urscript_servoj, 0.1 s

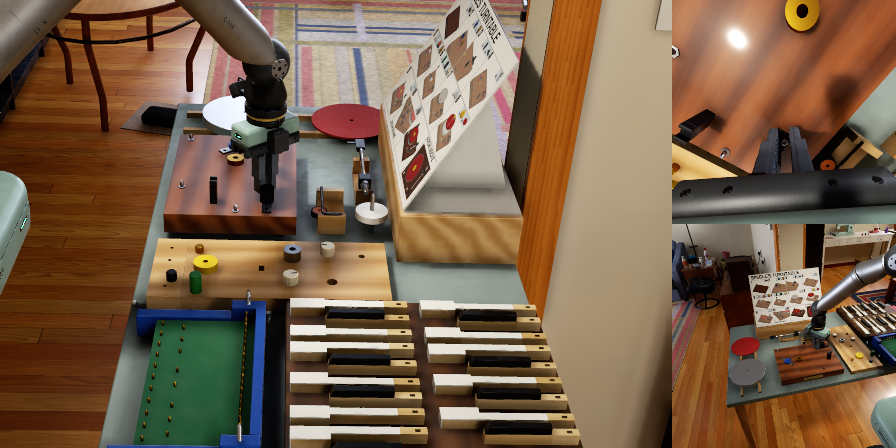R joints -22 42 11 97 -11 42 -91, 515 270 826, 0 0 -100, 78 63 0, 13. Torso joints 484. Base. Camera 544 -1274 1673, 5 86 -51, 100 -3 5
servoj([-0.3826, 0.7308, 0.1851, 1.6973, -0.1880, 0.7287, -1.5928])
rq_move(225)
set_torso([0.484])
set_base([0.000, 0.000, 0.0000])

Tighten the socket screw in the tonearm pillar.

servoj([-0.3083, 0.7376, 0.2844, 1.7070, -0.2865, 0.7355, -1.8943])
